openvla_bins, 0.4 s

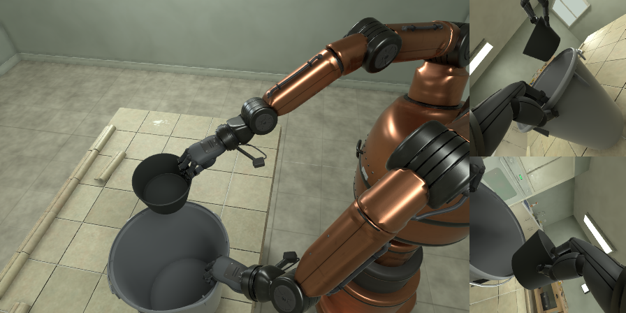R -108 45 765, -49 61 62, -72 12 -69, 0, tips 14 34 105, 18 44 105, 3 43 105, -11 45 102. L -34 263 715, -30 52 80, 84 54 -4, 0, tips 13 -32 104, 19 -42 105, 4 -44 105, -11 -45 103. Camera 947, -3 -68 -73

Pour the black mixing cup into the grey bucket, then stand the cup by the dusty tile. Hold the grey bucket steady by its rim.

126 130 125 136 119 129 0 128 128 128 128 128 128 128 128 128 128 128 128 128 128 128 128 128 128 0 128 128 128 128 127 129 128 128 128 128 128 128
